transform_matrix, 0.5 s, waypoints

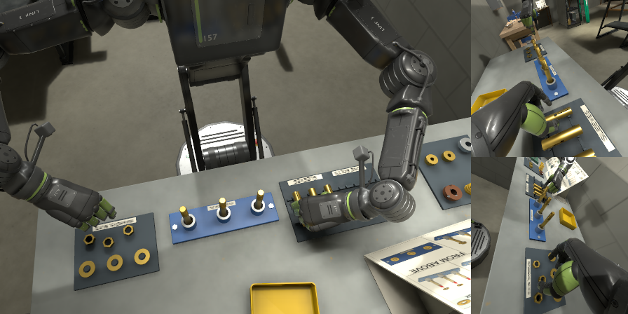R 416 -376 123, 0 0 -100, 50 87 0, 34, tips 15 13 124, 15 80 126, 6 43 74, -10 40 66, -21 39 60. L 490 102 68, -34 0 -94, 0 100 0, 19, tips 15 -23 125, 15 -71 125, 6 -43 74, -10 -40 66, -22 -39 60. Base. Camera 693 -129 786, -46 12 -88, 23 97 1
right matrix: -0.866 0.500 -0.002 0.416 0.500 0.866 0.002 -0.376 0.003 0.001 -1.000 0.123; gripper: 0.034; thumb: 0.015 0.013 0.124; index: 0.015 0.080 0.126; middle: 0.006 0.043 0.074; ring: -0.010 0.040 0.066; little: -0.021 0.039 0.060
left matrix: -0.939 0.000 -0.344 0.490 0.000 1.000 -0.001 0.102 0.344 -0.001 -0.939 0.068; gripper: 0.019; thumb: 0.015 -0.023 0.125; index: 0.015 -0.071 0.125; middle: 0.006 -0.043 0.074; ring: -0.010 -0.040 0.066; little: -0.022 -0.039 0.060
base: 0.000 0.000 0.000

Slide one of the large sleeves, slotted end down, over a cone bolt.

right index: 0.015 0.081 0.125
left matrix: -0.939 0.015 -0.343 0.491 0.014 1.000 0.005 0.101 0.343 0.000 -0.939 0.034; middle: 0.006 -0.044 0.074; little: -0.021 -0.039 0.060
